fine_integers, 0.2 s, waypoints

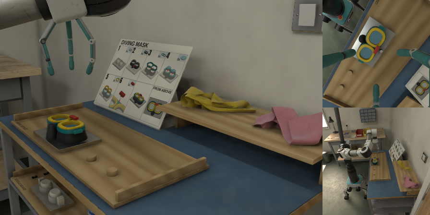R 477 -29 218, 0 0 -100, 100 6 0, 100, tips 0 -56 200, 48 28 200, -49 28 199. Base. Camera 89 -921 380, 60 75 -28, 78 -63 1
47717,-2898,21759,-21520,-22857,31,9971,0,-5641,19985,4849,2825,19981,-4882,2793,19942,0,0,0

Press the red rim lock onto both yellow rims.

done
